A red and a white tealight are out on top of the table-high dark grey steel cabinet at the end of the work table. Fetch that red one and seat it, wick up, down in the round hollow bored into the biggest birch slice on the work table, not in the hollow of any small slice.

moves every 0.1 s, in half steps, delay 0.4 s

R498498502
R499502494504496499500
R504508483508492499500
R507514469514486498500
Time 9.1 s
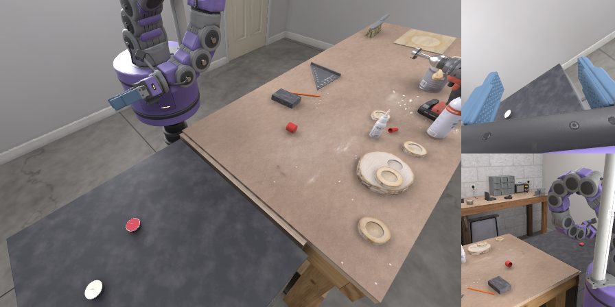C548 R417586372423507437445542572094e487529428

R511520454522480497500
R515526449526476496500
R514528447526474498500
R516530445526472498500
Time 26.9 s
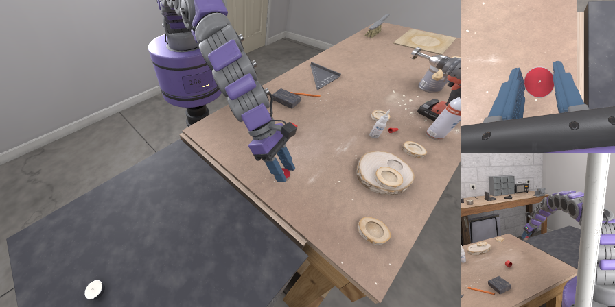C548 R543622339546582466440500420037e487539406

B527501526
B541504540
B550506549
B552506552
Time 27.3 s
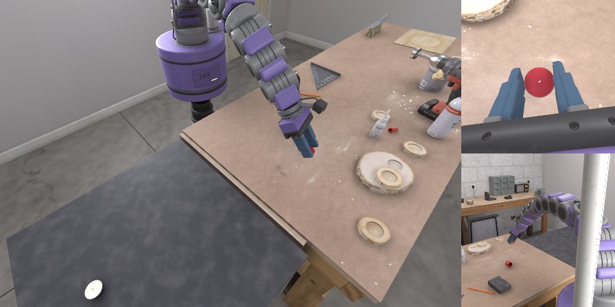C548 R560622356548582469446500416037e499539418

B546504547
B534502535
B519501519
hold
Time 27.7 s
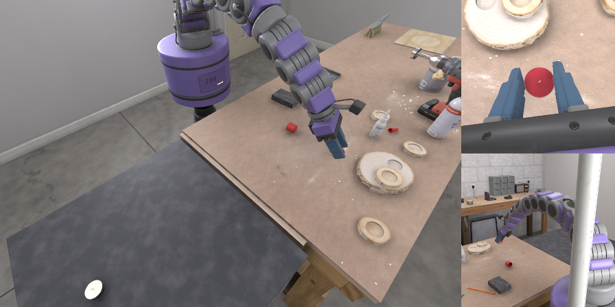C548 R586622355552582475456501410037e521540412

hold
hold
hold
hold
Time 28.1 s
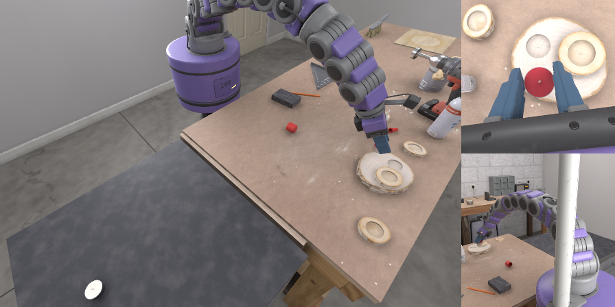C548 R615623359554582481466500406037e543539409

hold
R512502496
R527508490
R540516486
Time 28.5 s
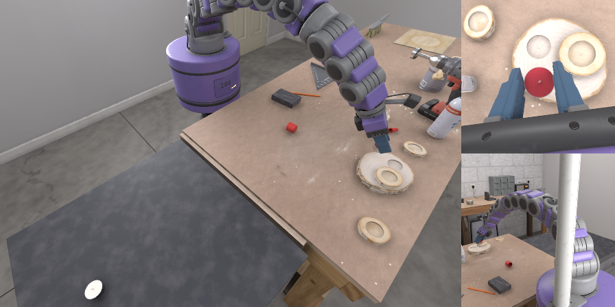C548 R614622359554582481466500406037e542539408

R544522483
R538524484
R528528488
R515524494
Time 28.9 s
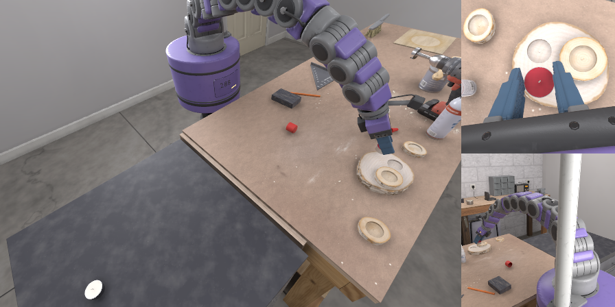C548 R617623358554582481466500406037e544542407

R506518499
R500506500
R498500502
hold
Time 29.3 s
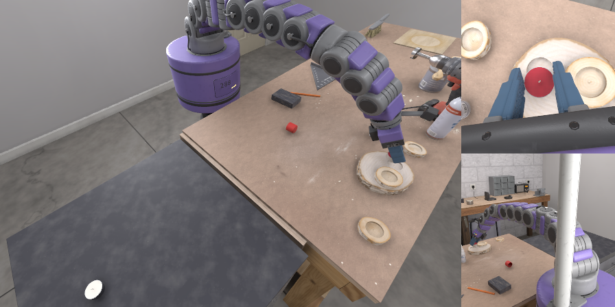C548 R625629355554582481466500406037e550555405

hold
hold
R504498499
R508500497
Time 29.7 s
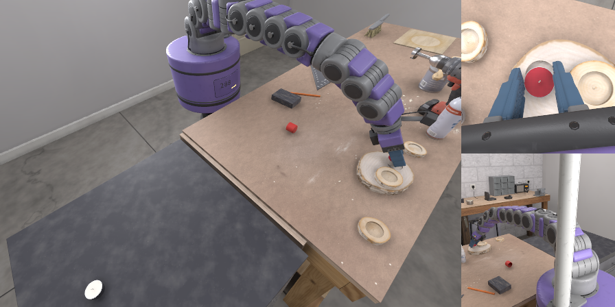C548 R626632354554582480466500406037e550559405

R508502497e517526504
R506502497
R504500501
R500502500
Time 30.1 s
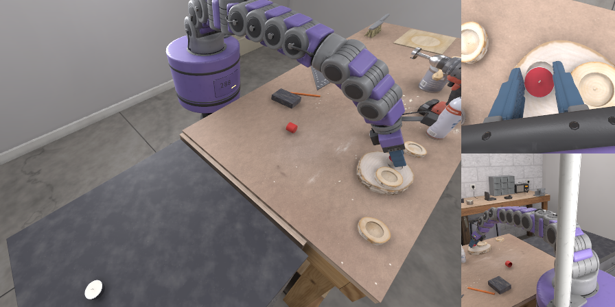C548 R627632354554582481466500406037e551559405

R500504500
R500506500
R498504502
R496502503e509516505
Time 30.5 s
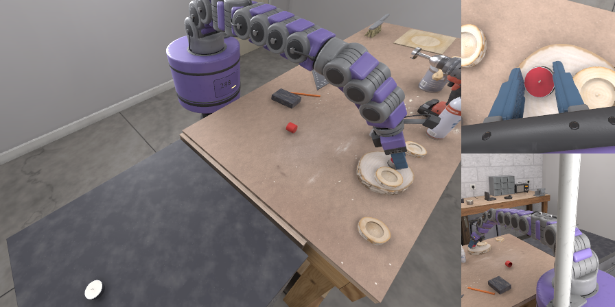C548 R628634354554582481466500406037e553563405

R496502503e513518508
R500504502e513520508
R498496500
R496494501500500500497e495516495
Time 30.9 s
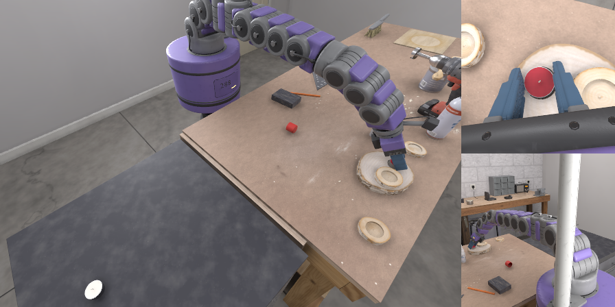C548 R629636354554582480466500406037e553564406

Re497514492
hold
hold
hold
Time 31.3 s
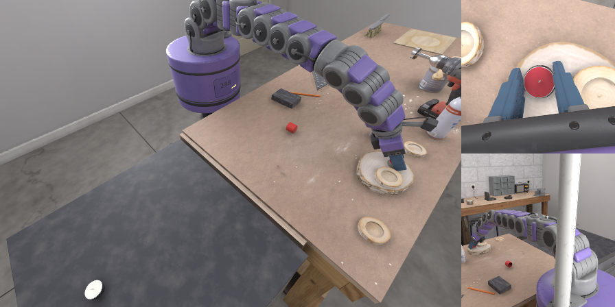C548 R628636353554582480466500406037e555564407

R498496502500500500506
hold
hold
hold
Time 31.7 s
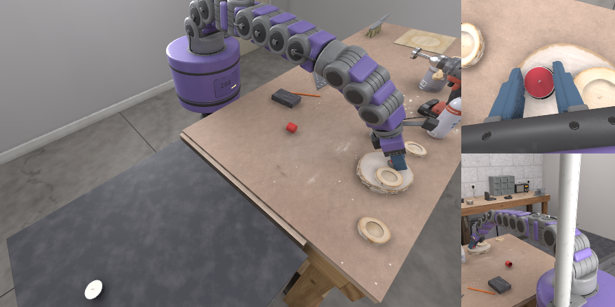C548 R629636353554582480466500406037e554564406

R496492501
R496478501
R494462503500500500510
R493444505
R485430506500500500528
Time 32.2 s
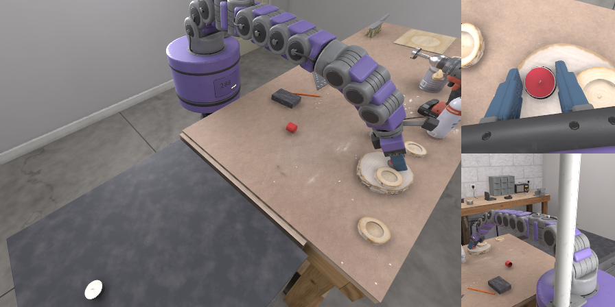C548 R629636353554582480466500406043e554564406

R475422510
R468424513502500500525
R462438514
R462456514502498502515
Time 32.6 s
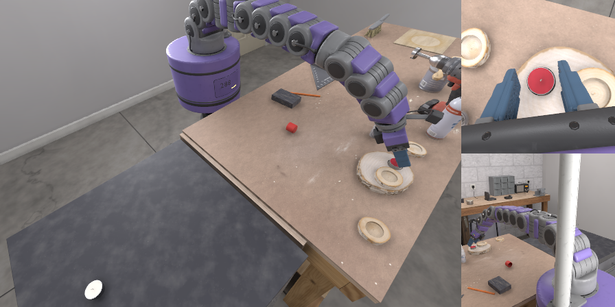C548 R628629354554582480466500406053e553556407

R468468513
R475480510
R486490504
hold
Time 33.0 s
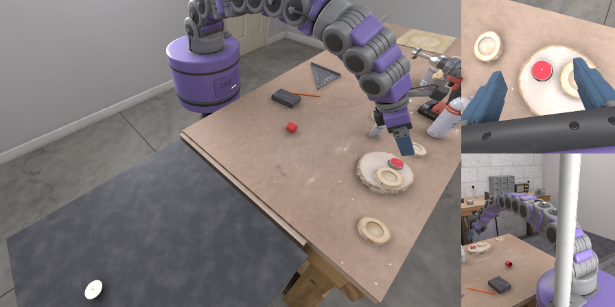C548 R622614356554581480466500406087e548538409

R498498500
hold
hold
hold
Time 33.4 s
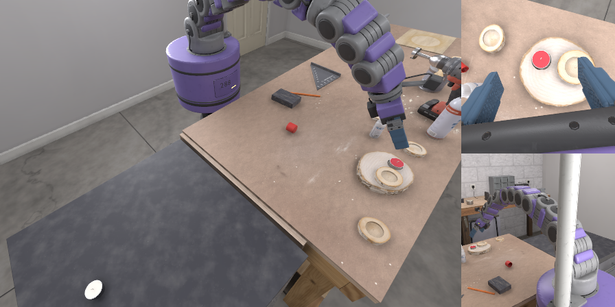C548 R617609358554582481466500406094e545531410

hold
hold
hold
hold
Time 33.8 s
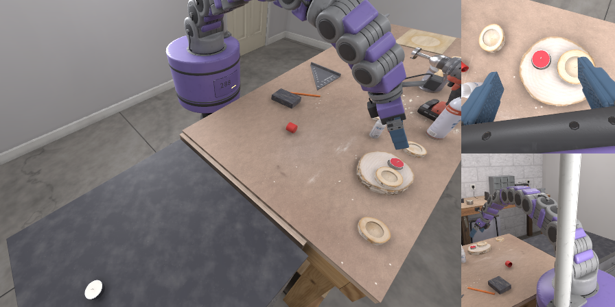C548 R617609358554582481467500406094e545531410

hold
hold
hold
hold
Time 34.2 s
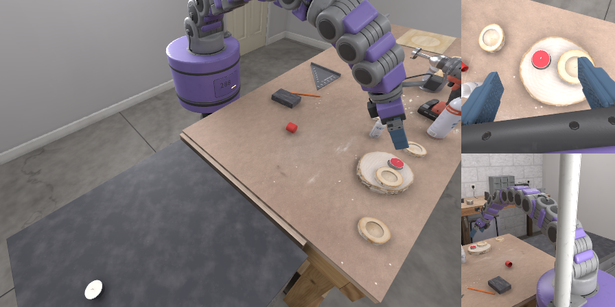C548 R617609358554582481467500406094e545531410

done
